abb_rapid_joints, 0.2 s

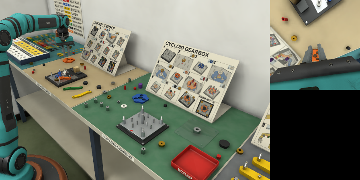R joints -13 9 92 0 79 -39, 730 152 935, 0 -1 -100, -79 62 0, 19. Base. Camera -370 -927 1498, 77 39 -50, 45 -89 0
MoveAbsJ [-12.9,8.9,91.9,-0.3,79.2,-38.9], vmax, fine, tool0;
g_MoveTo 18.8;
Set_base [0.0,0.0,0.0];

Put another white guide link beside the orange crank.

MoveAbsJ [-14.0,16.9,81.3,-0.2,81.4,-48.4], vmax, fine, tool0;
